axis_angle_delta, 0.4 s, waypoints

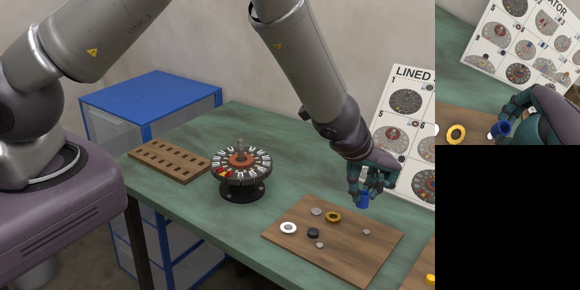R 538 -306 103, 0 0 -100, 94 -35 0, 18, tips 15 27 124, 24 60 126, 6 61 125, -10 40 61, -21 40 55. Base. Camera -128 -538 592, 64 60 -48, 66 -75 -6

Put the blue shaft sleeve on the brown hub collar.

position: -0.8 9.2 5.9; rotation: -0.05 -0.94 -0.33 0.6; gripper: 0.3; thumb: 0.2 1.5 -0.4; index: -0.2 -0.8 -0.2; middle: 0.0 -0.6 -0.2; ring: 0.0 0.0 -0.3; little: 0.0 0.1 -0.3
base: 0.1 0.0 0.0
